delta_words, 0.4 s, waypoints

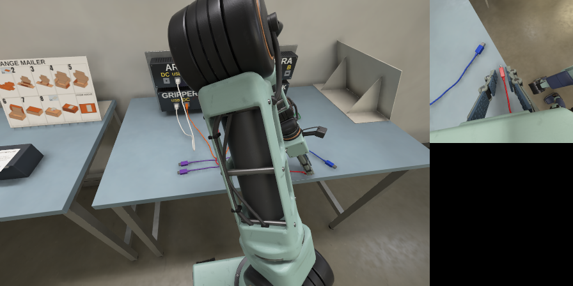R 339 515 393, 57 82 -8, -13 -1 -99, 26. Base. Head -8 45. Camera 558, 0 71 71, 100 0 0

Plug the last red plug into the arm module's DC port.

R right 2 down 21 tipaway 0 E500501
